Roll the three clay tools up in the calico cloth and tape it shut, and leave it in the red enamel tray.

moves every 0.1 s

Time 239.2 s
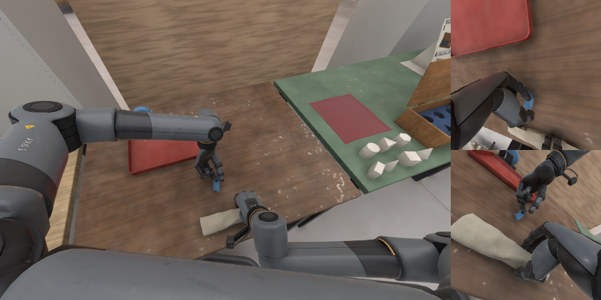C554 R516650295500600502478498598036t514515623i525567625m506568625r486543556e611591255 L495644324546560435569430483010t517472624i525436625m506456575r487460566e416561310 E506554

hold
hold
hold
hold
Li500499500
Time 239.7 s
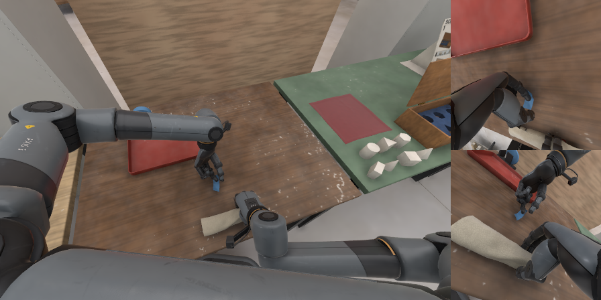C554 R516650295500600502478498598036t514515623i525567625m506569626r486543556e611591255 L495644324546560435569430483010t517472624i525436625m506456575r487460566e416561310 E506554

Rt504525496
hold
hold
hold
hold
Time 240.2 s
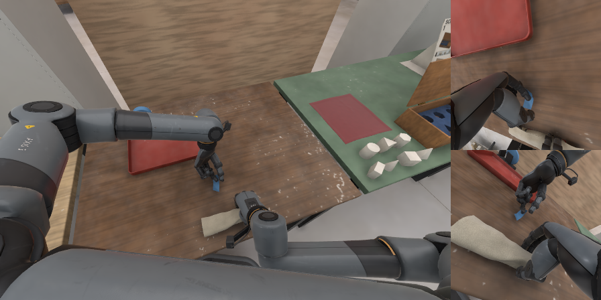C554 R516650295500600502478498598037t514515624i525567625m506569626r486543556e611591255 L495644324546560435569430483011t517472624i525435625m506456575r487460566e416561310 E506554

hold
Li500501500
hold
Li500501501
Rm500486495
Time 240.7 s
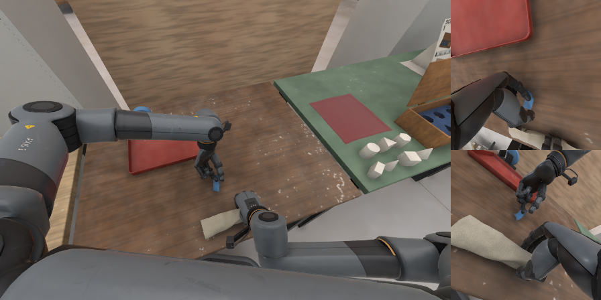C554 R516650295500600502478498598037t514515624i525567625m506569626r486543556e611591255 L495644324546560435569430483010t517472624i525435625m506456575r487460566e416561310 E506554

hold
hold
hold
Li500500499
Rt504526495
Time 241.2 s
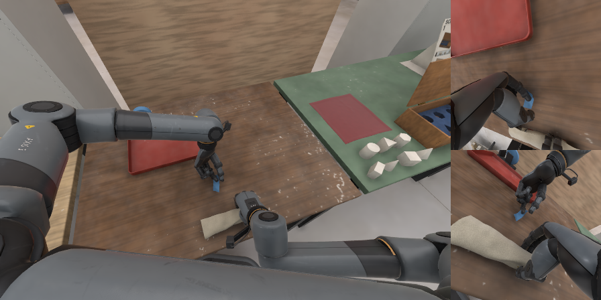C554 R516650295500600502478498598037t514514624i525567625m506568626r486543556e611591255 L495644324546560435569430483010t517472624i525436626m506456575r487460566e416561310 E506554

hold
hold
Li500499500
hold
hold
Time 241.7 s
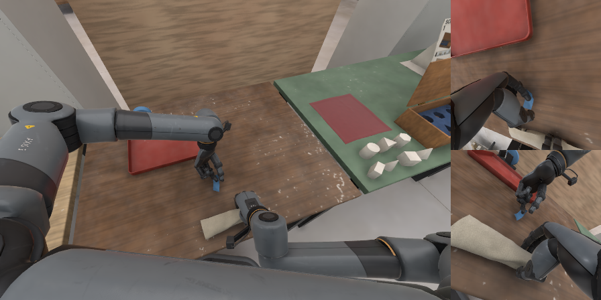C554 R516650295500600502478498598037t513514624i525566625m506568626r486543556e611591255 L495644324546560435569430483010t517472624i525435625m506456575r487460566e416561310 E506554

hold
hold
hold
hold
hold
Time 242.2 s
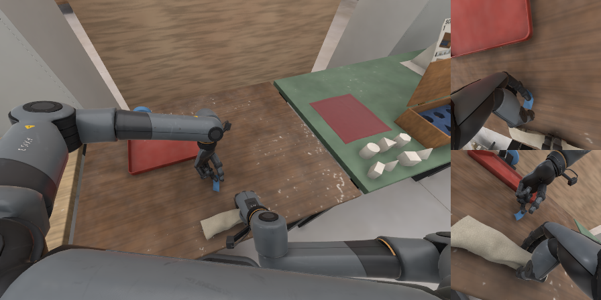C554 R516650295500600502478498598037t514514624i525566625m506569626r486543556e611591255 L495644324546560435569430483010t517472624i525435625m506456575r487460566e416561310 E506554

hold
hold
hold
Li500501500
hold
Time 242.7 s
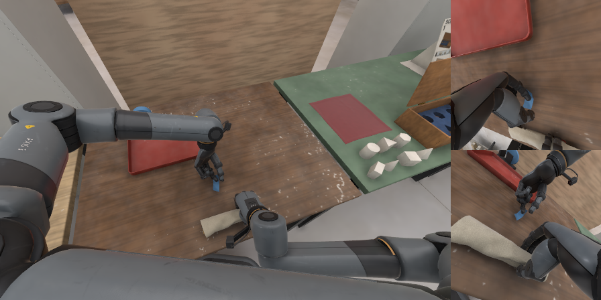C554 R516650295500600502478498598032t515518624i525566625m506567625r486543556e611591255 L495644324546560435569430483010t517472624i525435625m506456575r487460566e416561310 E506554

hold
hold
hold
hold
Rt504524495i499487496
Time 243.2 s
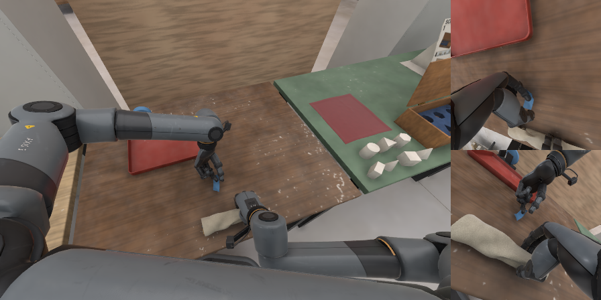C554 R516650295500600502478498598034t514517624i525567625m506567625r486543556e611591255 L495644324546560435569430483010t517472624i525436625m506456575r487460566e416561310 E506554

hold
Li500499500
Rm500486495
Li500499501
hold
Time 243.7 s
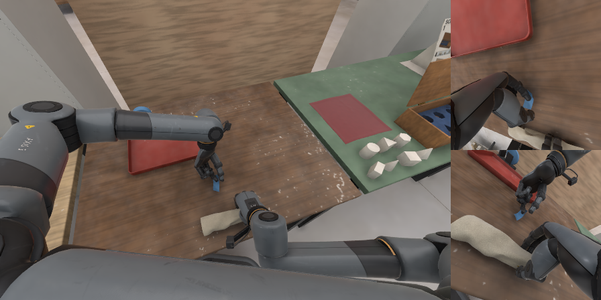C554 R516650295500600502478498598035t514515624i525566625m506568625r486543556e611591255 L495644324546560435569430483010t517472624i525435625m506456575r487460566e416561310 E506554

hold
hold
hold
Li500501499
hold
